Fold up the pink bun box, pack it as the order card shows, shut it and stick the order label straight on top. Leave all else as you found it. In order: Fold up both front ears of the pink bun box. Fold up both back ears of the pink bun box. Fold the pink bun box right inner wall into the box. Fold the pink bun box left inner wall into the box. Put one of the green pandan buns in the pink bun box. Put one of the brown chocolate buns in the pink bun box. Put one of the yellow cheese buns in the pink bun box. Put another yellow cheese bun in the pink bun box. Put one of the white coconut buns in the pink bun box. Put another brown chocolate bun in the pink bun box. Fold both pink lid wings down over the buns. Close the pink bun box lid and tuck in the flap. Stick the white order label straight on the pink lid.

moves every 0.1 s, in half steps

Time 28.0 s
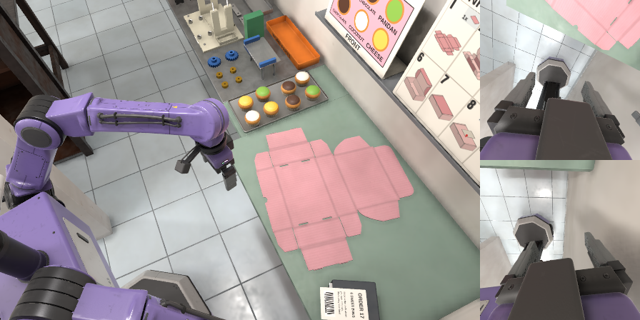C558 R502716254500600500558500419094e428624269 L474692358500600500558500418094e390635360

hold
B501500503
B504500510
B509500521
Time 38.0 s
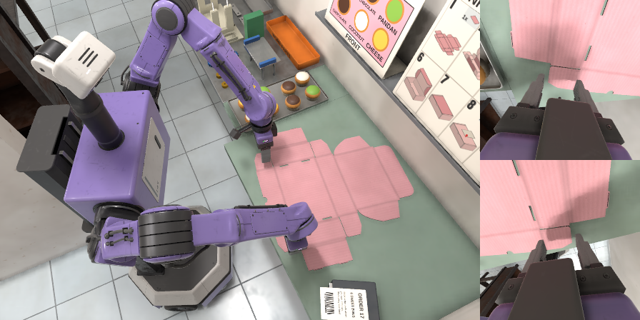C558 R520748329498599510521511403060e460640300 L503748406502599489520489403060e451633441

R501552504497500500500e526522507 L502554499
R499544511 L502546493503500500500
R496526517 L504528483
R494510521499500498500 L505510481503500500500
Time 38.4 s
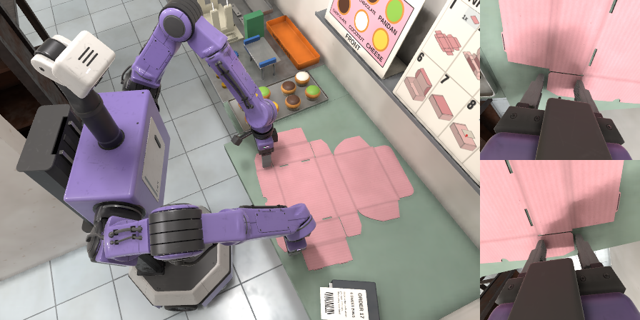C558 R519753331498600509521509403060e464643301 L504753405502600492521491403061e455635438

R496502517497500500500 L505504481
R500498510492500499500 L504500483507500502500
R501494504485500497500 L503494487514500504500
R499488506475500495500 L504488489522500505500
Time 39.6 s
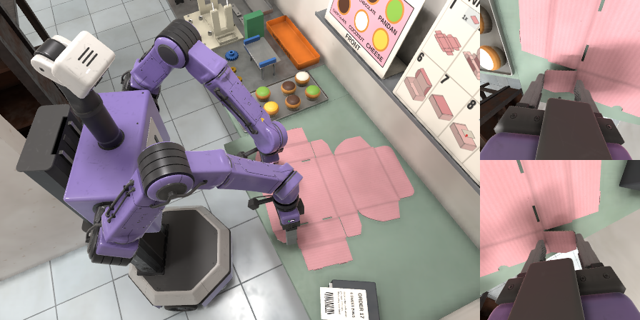C558 R518746335506595470520470407061e457638329 L504746400493595529520530407061e455638418

R497490518 L505488481e506502508
R502496496513500503500 L501494504487500497500e506490555
R508498465533500509500 L494498534465500492500
R505514449554500512500 L484514547444500489500
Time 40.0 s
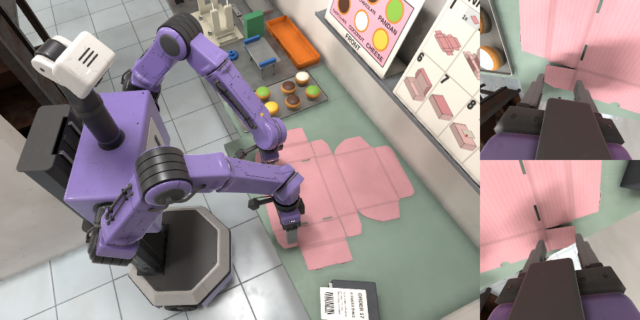C558 R519745334504597478521478405060e457637326 L505745402495598521520522405060e456637423

R495536450570500515500 L476536543430500485500
R485542476575500516500 L476540515425500484500e497508676
R485530504575500516495 L489526486426500483495e502530666
R490500526571500514500 L500498469430500485500
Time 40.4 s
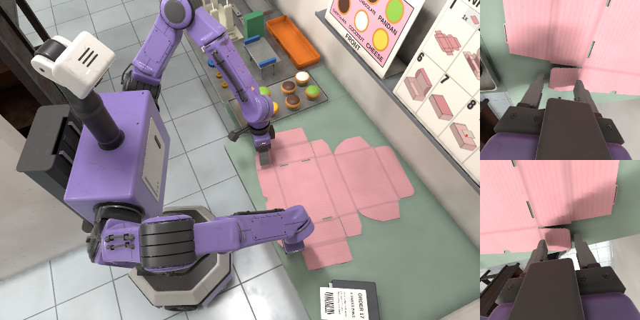C558 R517750330496598518521518404055e461641296 L502750404504598482520482404055e455636450

R494468531565500513485 L506470466433500485480
R493450532559500511500 L506452466440500487500
R488450546553500511485 L512446451446500488484
R494470536538500505500 L511468463464500491500
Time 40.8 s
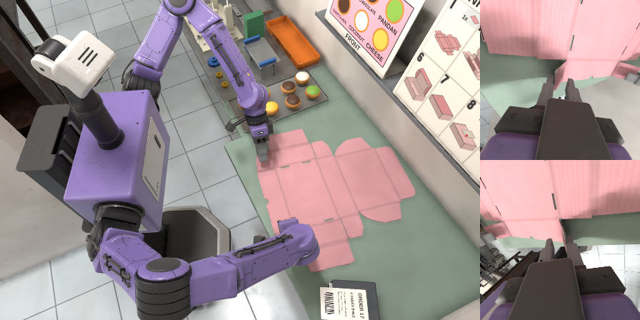C558 R516743335490588547519548414026e459650278 L502743399510587452518451414026e452644472

R494498528524500498494 L509498470480500491494
R496520514509502492500 L500520487495498491500
R499526493497506490480 L495526507506494492480
R502520483492508491500 L496520517511492494500
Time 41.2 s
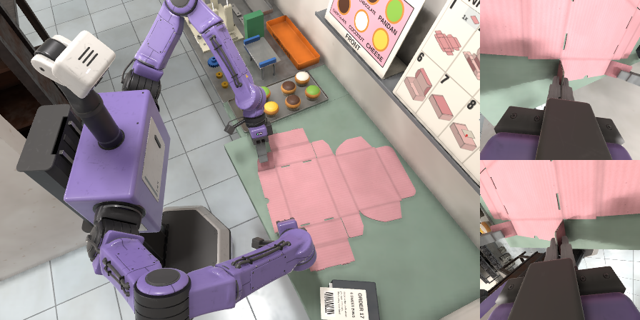C558 R516745336495586551519551416006e458652274 L503745398515585450517448416005e452645474

R499516493 L498514510
hold
R500510503
hold
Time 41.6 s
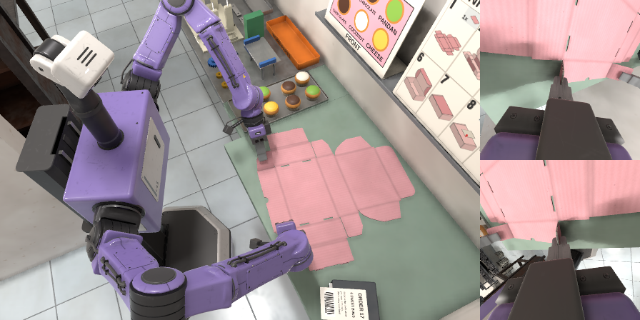C558 R516745335497587550519549415003e457651275 L502745399517586452518449416002e451643472

hold
R498508507499500506500 L503510497500500503500
R504504507499502521500 L507506499496498517500
R508498509499506543500 L514500504488498533500
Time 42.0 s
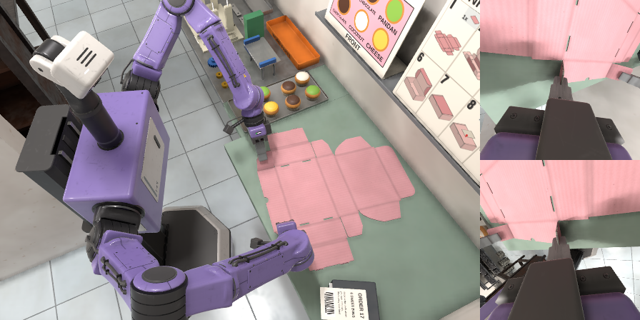C558 R516745335495587549516550415002e457651275 L503745399515586451519449416002e451644472

R510496512502518566500 L523496512480496555500
R510494515504532580500 L533496522472492567500
R510500515508550582500 L544502531469480572500
R510508512506564580500 L548508533469464572500
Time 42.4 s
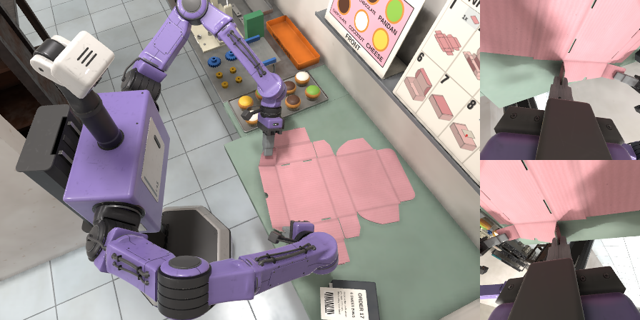C558 R517743336470578555484553417004e466656281 L507743403487578439538447424003e457657481

R508514506506576573500 L546518534476448572500
R504520502499584568500 L540524532485438570500
R497526497494588565500 L528532531496430568500e509530508
R491532495488590564500 L521536532506428567500
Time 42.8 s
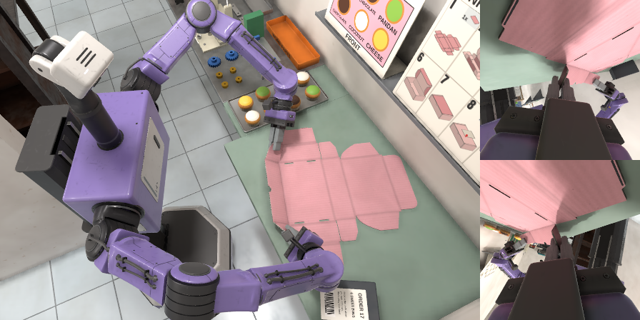C558 R518744336470564571437542435005e469662280 L513744408481563425574459447007e461667483

R483534496484588565500 L512534527512430571500
R476532493482586566500 L501532523513436572500
R471528496485578570500 L495528519510442575500
R467524498489574571500 L494524518510448578500
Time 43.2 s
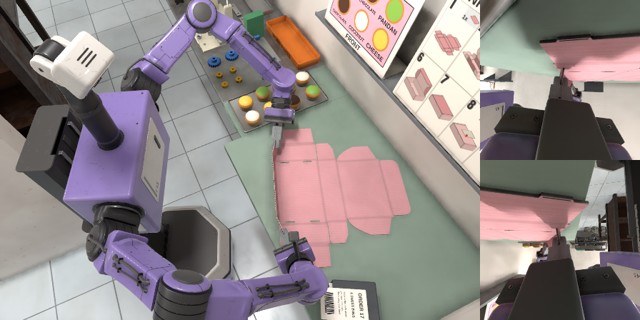C558 R514747335482557580405510471002e465660276 L514746410485557419597492477003e460668485

R466520502490568573500 L494522515511452579500
R468516505491566574500 L493518514515456581500
R469514507488562577500 L495516512519460583500
R474510509488558580500 L495514509522462586500
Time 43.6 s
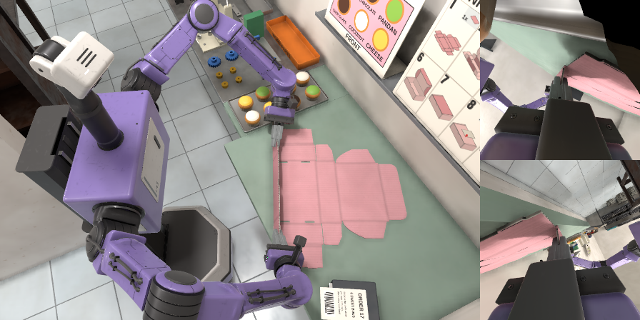C558 R509747336488554584405469507002e462657275 L513747412482554418594533501002e462667482

R482508510485554582500 L499512506526460585500
R492506506482550585500 L501510502529460582500
R502504506478546586500 L504508499533460581500
R505502506478542583500 L504506499532464577500
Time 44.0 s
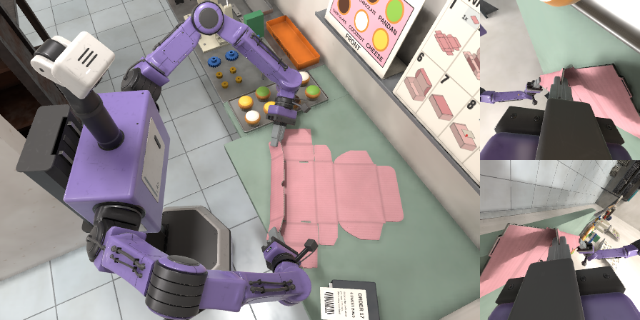C558 R508747337484555582433433533002e463653281 L514747412474556421570567524002e466663475

R507502505481530562500 L504506499526472556500
R505504503 L504506499517482533500
R504504502494512515500
hold
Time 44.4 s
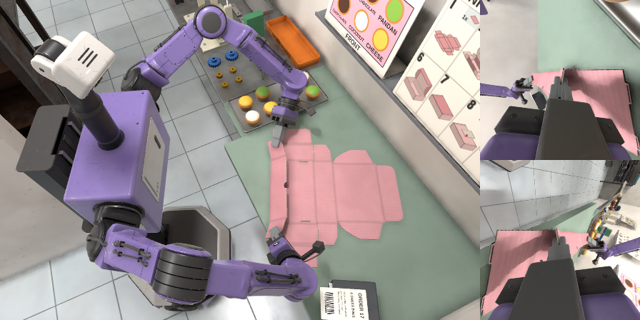C558 R509746338480557579451424542002e466652286 L514747411469558424554576536002e468662469

hold
hold
R499510496504480486500 L499512506495520488500
R497516490506454472500 L496516511491544474500
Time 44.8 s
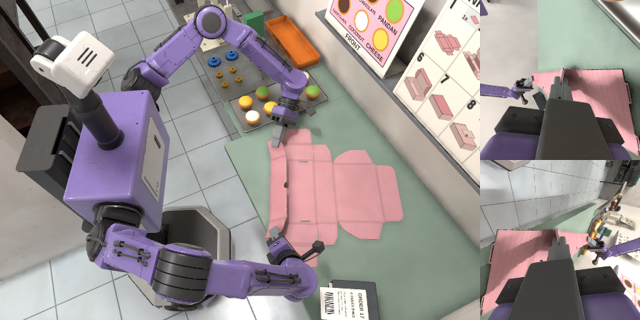C558 R509747338479557580447425540002e466652286 L514747412469557424557575532002e469662469

R496520485501432457500 L496520517494566461500
R496522483489418449500 L497522518505578452500
R502522480481416443500 L501522520511580447500
R506522479474416441500 L508524519515580443500e513486459
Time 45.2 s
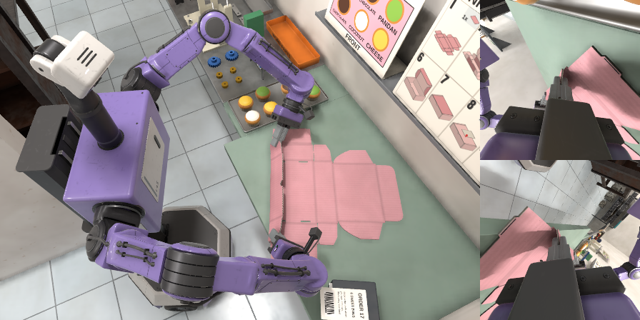C558 R508748336466564569419443512003e468655287 L513748413457564437582557502003e471665467

R515522480470418439500 L517522517518578441500
R523520481468420439500 L524522517521576441500
R529518484465420436500 L528520516524574438500
R535518486464418434500 L533522512527578439500
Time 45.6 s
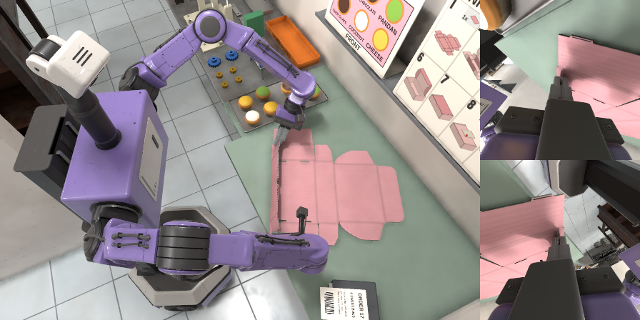C558 R510748334467583545405472483003e468649296 L516748415462582457592528472003e471661462

R541516490461418434500 L538520508532578438500
R542514494459422435500 L539518504533576436500
R540508498457424435500 L537514501535574435500e476442452
R539504504457426435500 L535508495535572435500e470442455
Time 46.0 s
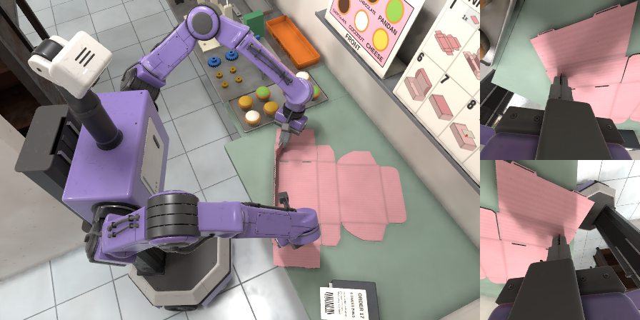C558 R515748334487597519414498449003e463641307 L521748414482596480581503441003e468652456

R537500511460420439500 L531504490533570436500
R539498522467414447500 L531502485532572438500
R541502537472402463500 L533504470525584451500
R541506549478392479500 L534508456520598471500
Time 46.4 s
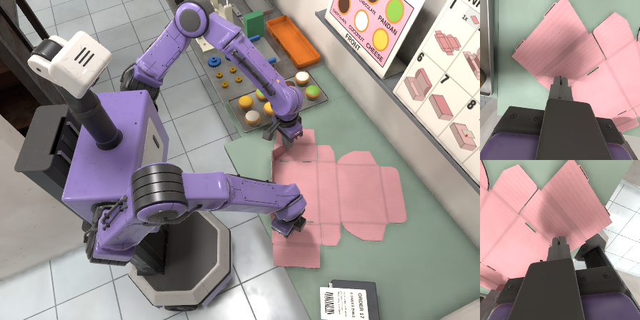C558 R520746338508600502447506415003e457636317 L525746410508600496550492414003e464644450

R536510559479386487500 L529512445519608485500
R525512565480384488500 L522514438518612488500e527526488
R515514568483384486500 L511514434517614486500
R502514571484382484500e512510498 L498514432516614484500
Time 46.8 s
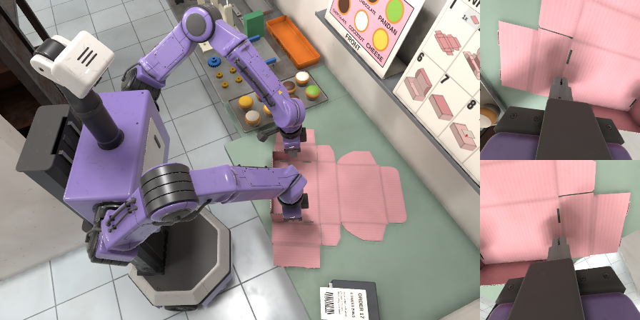C558 R524746348512599499508498400002e460638318 L528745401512599499491500400002e467647448

R489516571487382485500 L485516432513614484500
R476518569490382488500 L477518434511612485500
R467520564490384490500 L468520439508612488500e511518514
R461522556489390493500 L463522445508604491500e512522518
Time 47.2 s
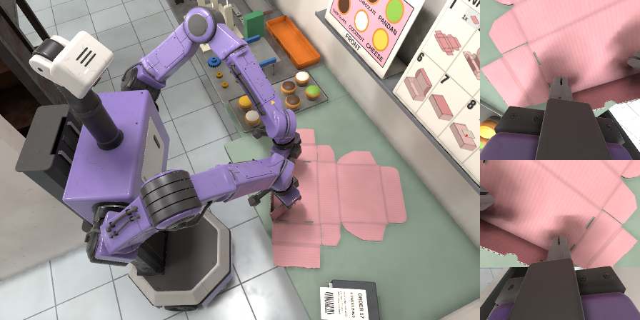C558 R519746358517598502566490426002e461639315 L524745391516599496435508425002e469650449

R471522540493420495500 L471522462505576493500
R487520521499460496500 L488522479501538494500
R514516499507520496500 L511518501495482497500
R536510478513570494500 L531514521489438496500
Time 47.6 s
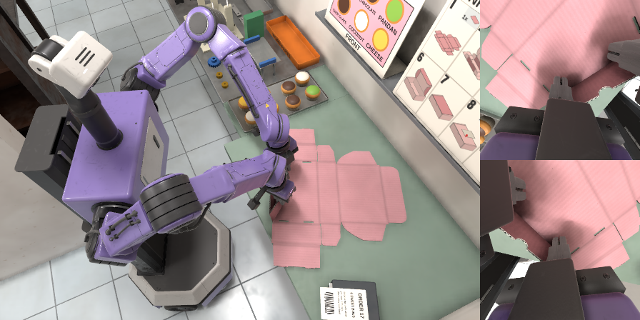C558 R517746361518598503579487440002e462640314 L521746389517598495422511438002e469651450

R547508459518604493500 L539512538486408496500
R547506443518620493500 L539510551485394497500e482474481
R535504432519626495500 L531510560483390498500e480472485
R523504427520628496500 L522508565482388500500e478472492
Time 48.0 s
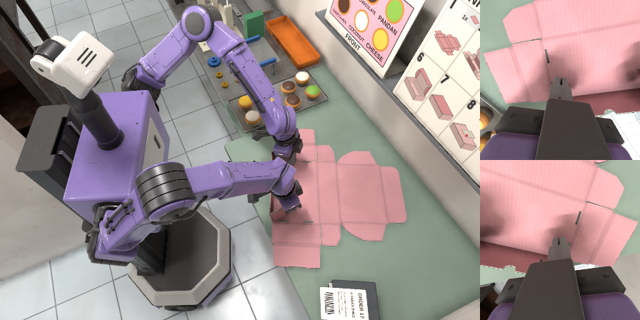C558 R523745352520598500528494404002e459637318 L527745396519598497466504406002e467647448

R507504424523626497500 L509508568479388499500e473468496
R496504426523618497533 L501508567479396499533e472470500
R491506445519586498500 L497508549484424500500e479478499
R497502468510550497500
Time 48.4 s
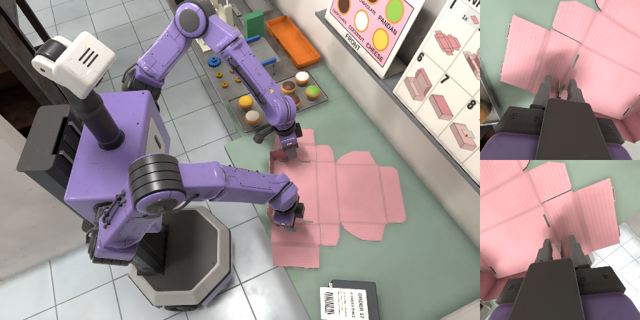C558 R522746342520598499471505405035e455634321 L527746406520598497517494402035e463643448

L502500512496482498500
R499494496 L498496504
R494476499500502500500 L494476502
R489454499 L490452503
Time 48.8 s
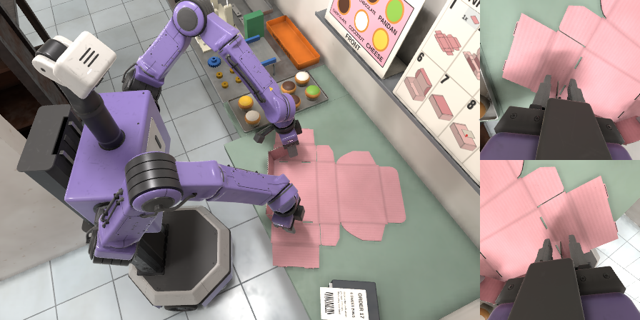C558 R522744341521598499465506406035e453633321 L527744406521598497521493403035e461642448

R489440496503496503500 L490438503500504503500
R494438492502490506500 L495436507498510507500
R512456483507476515500 L513456513497524515500
R531478475511464522516 L535478520493536524516
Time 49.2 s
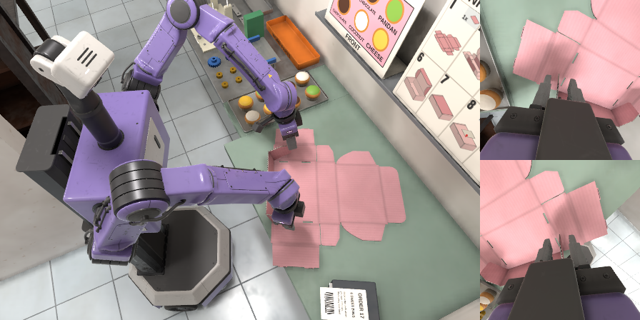C558 R521735340517599502472507404035e449630316 L526735408516599495515492401035e458640453

R554504468512460527500 L557504525493542526500
R573522466510460525513 L577522524493540526523
R585536468507470518500e588584453 L586536517494530521500e576596495
R592544473506480511500 L594546510496520514500
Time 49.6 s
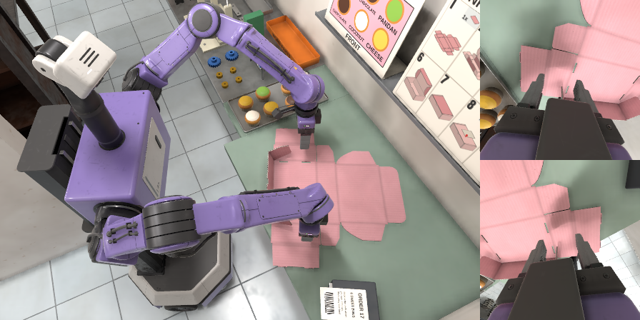C558 R533738335503599510491510401060e461640304 L538738411501599489496489401060e468652457

R600550480 L599552504
R599552485501496502500 L598552500
R575540493 L573540497
L542524497
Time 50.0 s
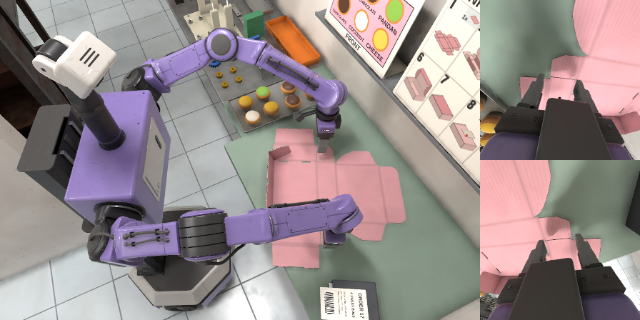C558 R547745332500599511494511401060e473654304 L552745411498599489493488401060e478667449

hold
hold
R500498500
hold
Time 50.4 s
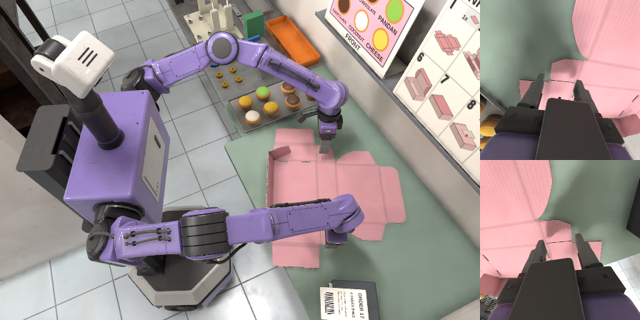C558 R548745332501599511494511401060e474656305 L553745411499599489493489401060e479669447

hold
hold
R498518501 L503516497
R500536503498502501500 L503536495502500499500
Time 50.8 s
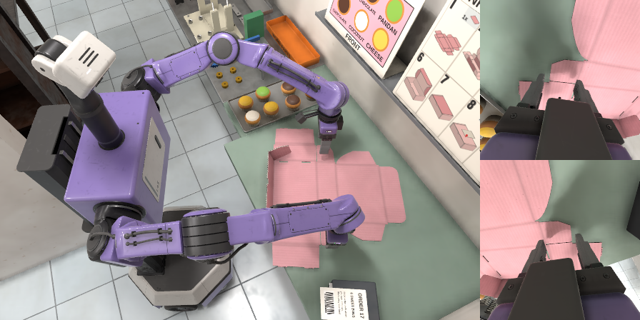C558 R548746332501599511493511401060e475656305 L553746411499599489493489401060e479669447

R501554502 L506552492503502500500
R503558503497502500500 L508556491
R502542512 L506540485
R501522520497500500500 L501522479502500499500
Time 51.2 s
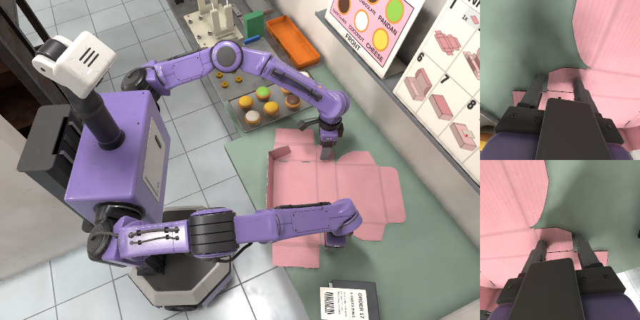C558 R548753333501600509492509401060e477660307 L555753410499600491492491401061e481674445

R499508521497500500500 L498508478502500499500
R501504517496500501500 L498504481503500500500
R502498512490500500500 L500500487510500500500
R502492509481500502500 L500494490517500499500
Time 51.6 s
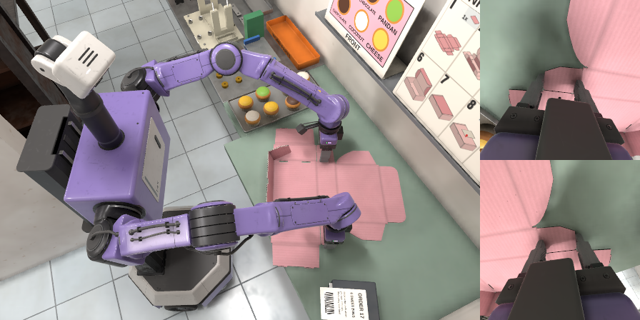C558 R548754335500600504493504400061e477660310 L554754408500600496492496400061e481673442

R502486509473500502500 L500488490527500498500
R499480511466502502500 L498482488534502498500
R499478514463500502500 L497478487536502496500
R500476516466500502500 L499476483536500496500
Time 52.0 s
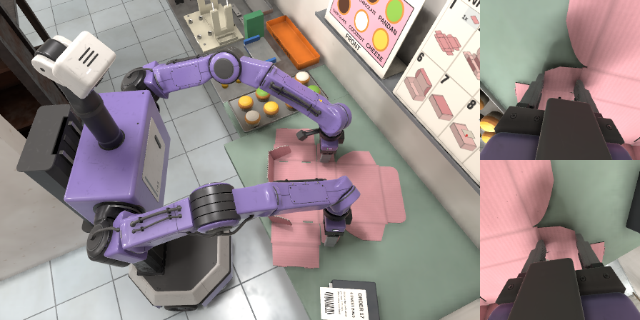C558 R548751335499599485492485401061e477660319 L554751408501599514492515401061e481672434

R501476520470500501500 L499474480529500497500
R502476522476500502500 L498474476524500498500
R503476526483500501500 L497476471517500499500
R503478529490500500500 L497478471
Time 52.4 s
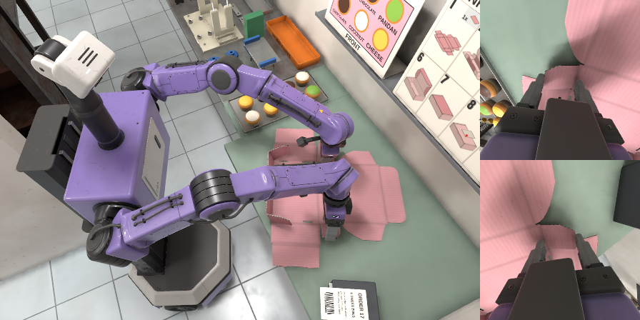C558 R548746338497596471492470405061e477662328 L554746405502596529493529405061e480673425

R503484526 L498486476504500499500
R503492513503500500500 L499494486497502500500
R502498483522500498500 L501500514478502502500e504482549
R501504457544500497500 L506504542457500504500e505476600
